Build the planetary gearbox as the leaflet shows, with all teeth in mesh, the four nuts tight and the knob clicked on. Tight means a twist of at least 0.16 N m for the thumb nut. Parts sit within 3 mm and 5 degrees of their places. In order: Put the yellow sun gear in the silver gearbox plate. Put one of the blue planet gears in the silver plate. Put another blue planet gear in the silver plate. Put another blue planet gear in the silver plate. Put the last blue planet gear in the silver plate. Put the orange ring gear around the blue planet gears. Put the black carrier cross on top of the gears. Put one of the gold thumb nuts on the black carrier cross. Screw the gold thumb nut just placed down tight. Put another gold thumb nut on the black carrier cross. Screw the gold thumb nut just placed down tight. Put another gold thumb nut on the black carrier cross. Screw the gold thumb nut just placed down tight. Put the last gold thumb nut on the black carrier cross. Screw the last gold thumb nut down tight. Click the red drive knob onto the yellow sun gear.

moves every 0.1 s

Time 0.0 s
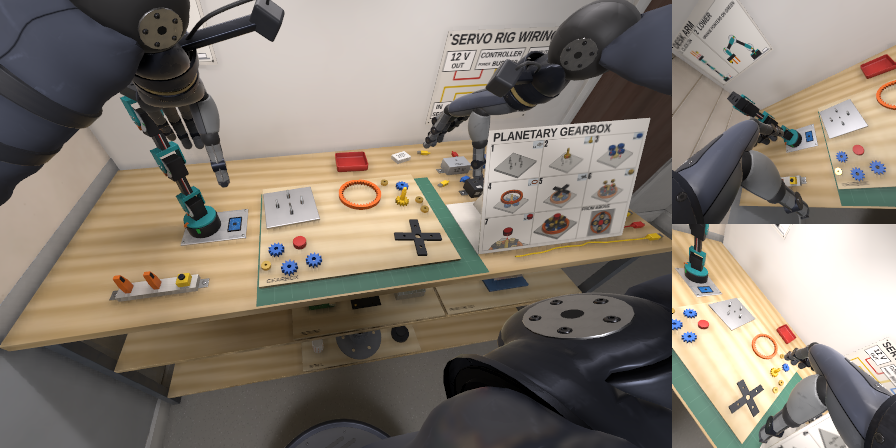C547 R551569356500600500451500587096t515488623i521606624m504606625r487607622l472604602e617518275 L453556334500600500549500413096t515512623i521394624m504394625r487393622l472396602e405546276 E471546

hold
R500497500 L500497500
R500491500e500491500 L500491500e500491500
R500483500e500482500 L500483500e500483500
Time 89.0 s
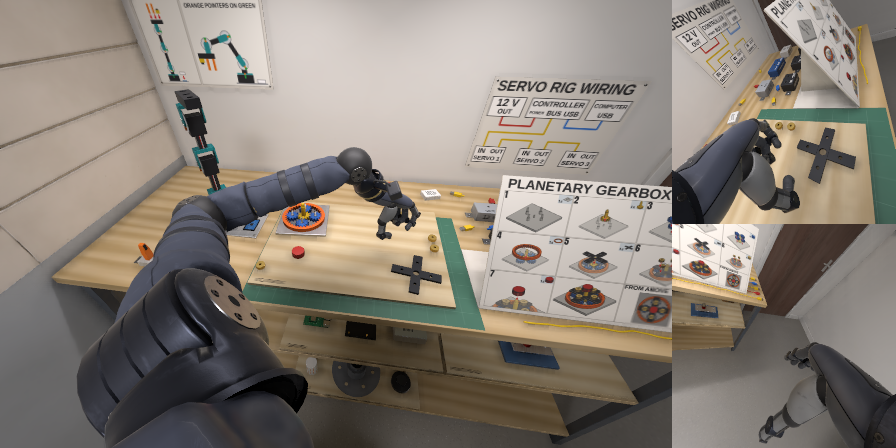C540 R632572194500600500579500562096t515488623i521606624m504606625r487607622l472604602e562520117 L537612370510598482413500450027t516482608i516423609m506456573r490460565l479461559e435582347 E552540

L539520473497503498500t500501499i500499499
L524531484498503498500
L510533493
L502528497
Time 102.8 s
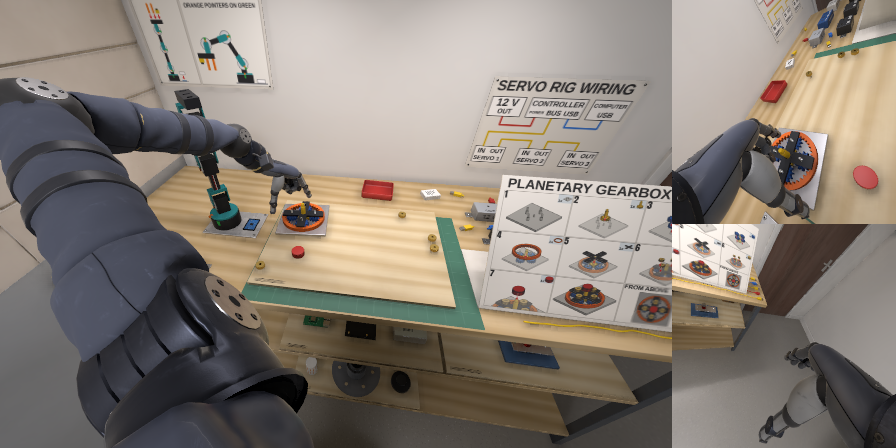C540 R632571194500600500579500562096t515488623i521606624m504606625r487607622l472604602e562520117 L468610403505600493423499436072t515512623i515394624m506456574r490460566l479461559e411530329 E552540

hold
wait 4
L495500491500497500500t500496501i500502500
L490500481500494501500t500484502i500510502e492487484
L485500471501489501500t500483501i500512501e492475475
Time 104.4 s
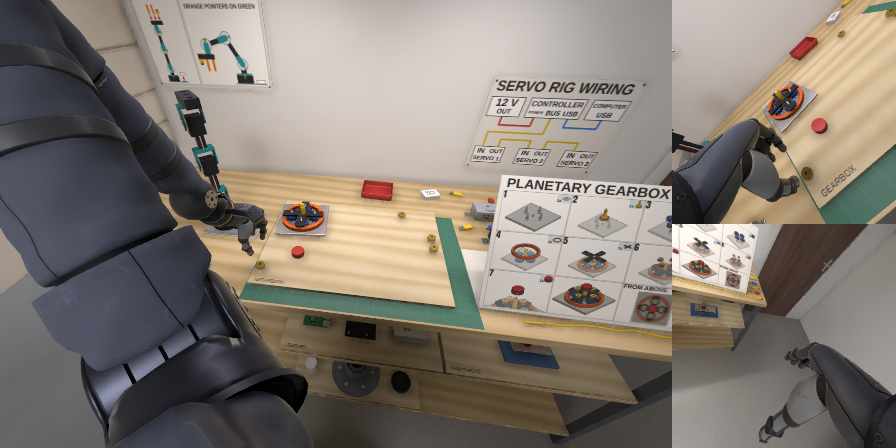C540 R632572194500600500579500562096t515488623i521606624m504606625r487607622l472604602e562520117 L449617367500600500471500404025t515481625i515425625m506456574r490460566l479461559e429496316 E552540

L498524498t500495499i500507499m500500499r500500499l500500499
L500513500t500498500i500502500m500500499r499500500l500500501
Lt500493499i500505499m500500498r500500499l500500499
Lt500500501i500499500m500500501r500500501l500500501
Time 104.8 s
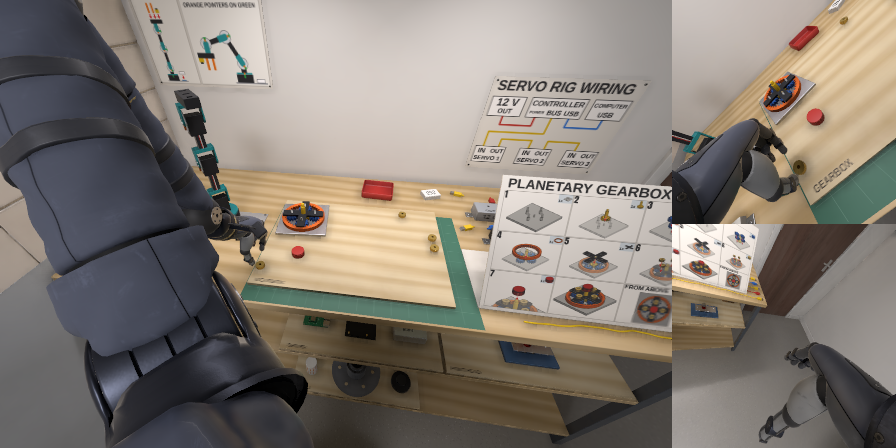C540 R632571194500600500579500562096t515488623i521606624m504606625r487607622l472604602e562520117 L449623366500600500473500404020t515478624i515429625m506456573r490460565l479461559e431500322 E552540

Lt500501500
L500502500t500502500
L501511500e495509507
L501519500e493517514
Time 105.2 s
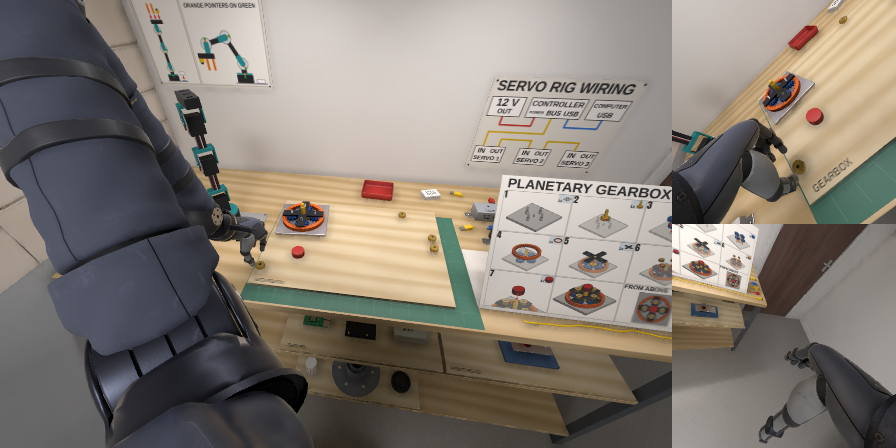C540 R632571194500600500579500562096t515488623i521606624m504606625r487607622l472604602e562521117 L449625366500600500473500404021t515478624i515429625m506457574r490460566l479461560e430501323 E552540

L501520500500500499500e495518516
L500517501
L500510500
hold
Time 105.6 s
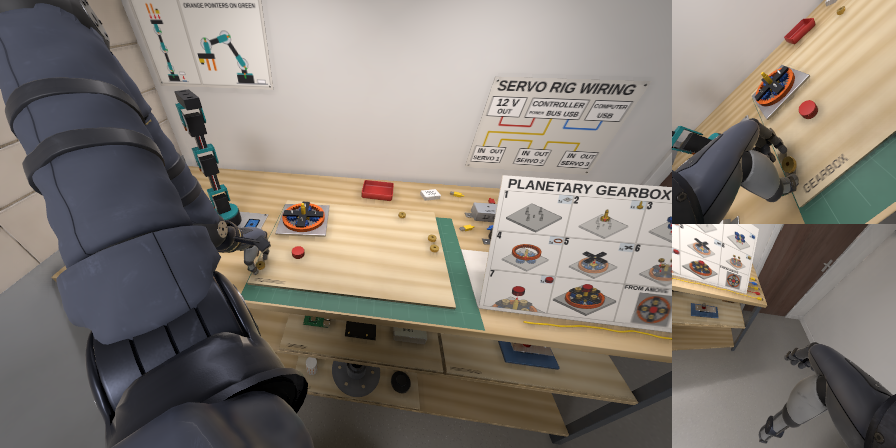C540 R632572194500600500579500562096t515488623i521606624m504606625r487607622l472604602e562520117 L450632366501600500473500404021t515478624i515429625m506457574r490460566l479461560e429508328 E552540

hold
hold
hold
L499500502
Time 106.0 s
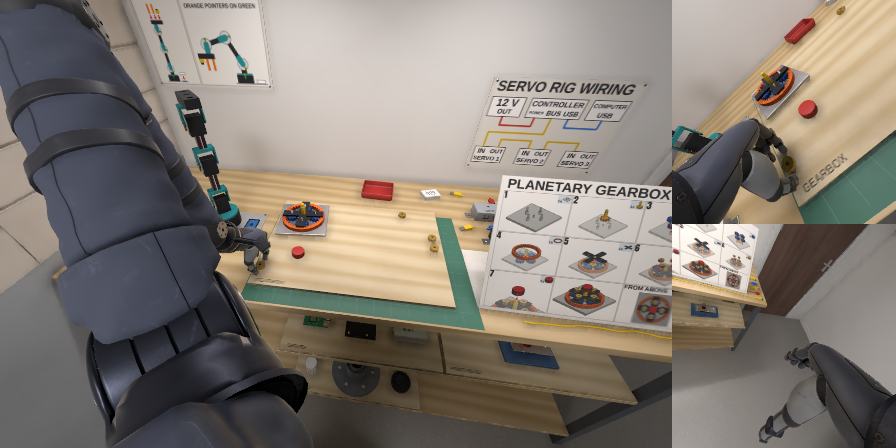C540 R632572194500600500579500562096t515488623i521606624m504606625r487607622l472604602e562521117 L450632366500600500473500404021t515478624i515429625m506457574r490460566l479461560e429508328 E552540

L498500504
hold
hold
hold
Lt500495500i500503500
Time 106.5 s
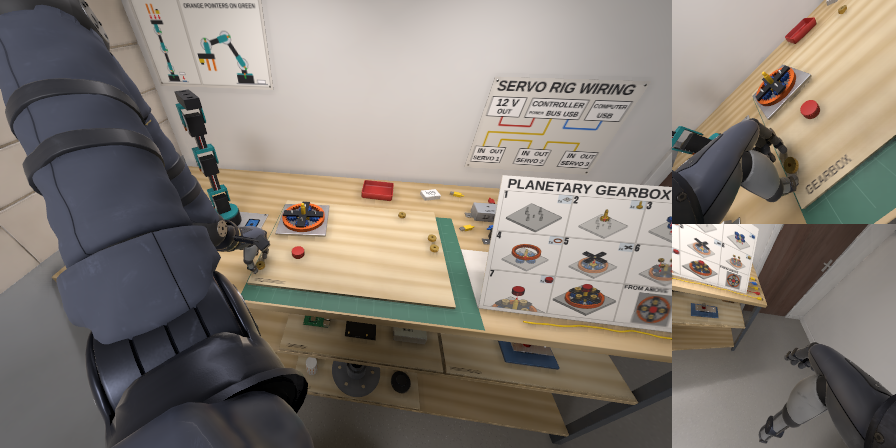C540 R632572194500600500579500562096t515488623i521606624m504606625r487607622l472604602e562521117 L449632367500600500473500404020t515478624i515429625m506457574r490460566l479461560e428508328 E552540

hold
Lt500495500i500503500
Lt500496500i500503500
Lt500496500i500503500
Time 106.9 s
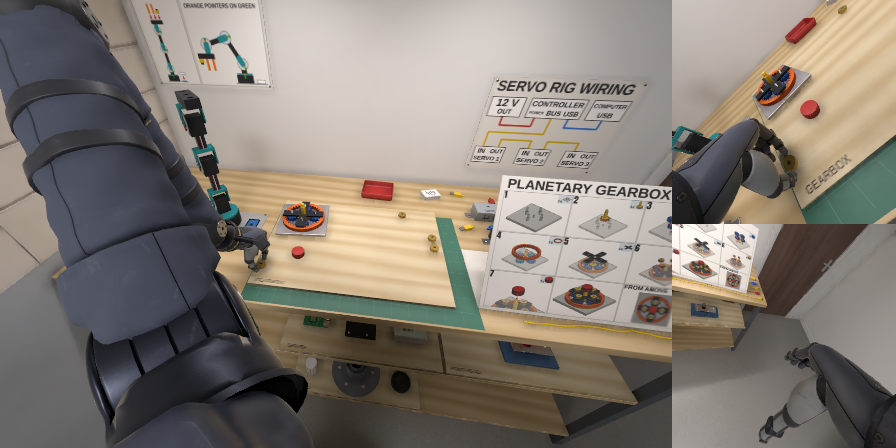C540 R632572194500600500579500562096t515488623i521606624m504606625r487607622l472604602e562521117 L449632367500600500473500404013t515472624i516432625m506457574r490460566l479461560e428508328 E552540

Lt500496500i500503500
Lt500496500i500503500
Lt500496500i500503500
Lt500496500i500503500
Lt500498499i500502499l500500499
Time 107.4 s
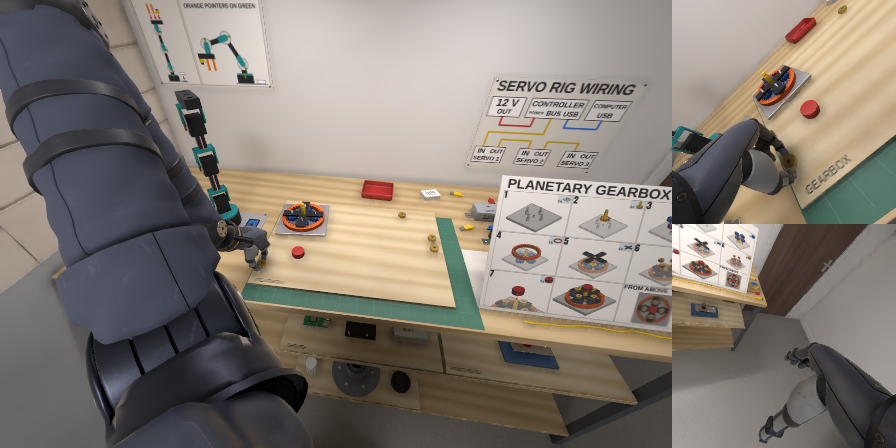C540 R632572194500600500579500562096t515488623i521606624m504606625r487607622l472604602e562521117 L449632367500600500473500404008t515469625i516435625m506457574r490460566l479461560e428508328 E552540

Lt500495498i500505498m500500497r500500497l500500498
Ll501500497
Lt500494498i500506499m500500497r500500497
Lm500500497r500500497l501499497
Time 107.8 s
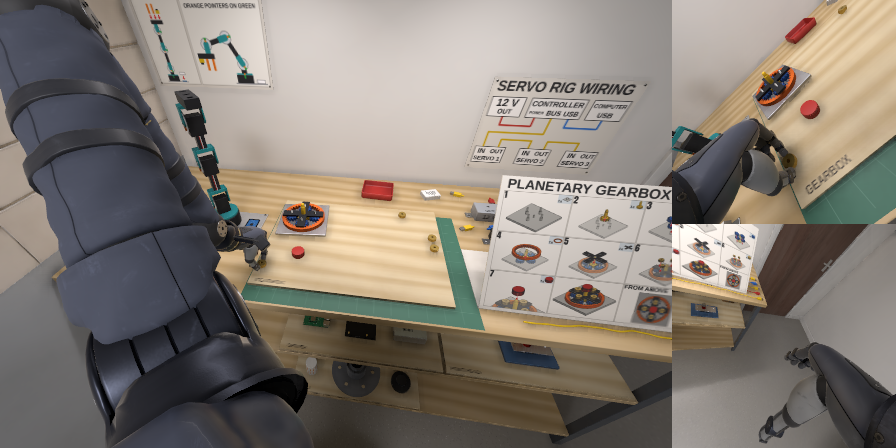C540 R632572194500600500579500562096t515488623i521606624m504606625r487607622l472604602e562521117 L449632367500600500473500404007t515468624i515435625m506456571r490460563l479461557e428508328 E552540

Lt501494499m500500497r500500497
Li501506499m500500497r500500497l500500498
Lt501494499m500500497r500500497l500500498
L499494500t500493498i501507498m500500497l500500498
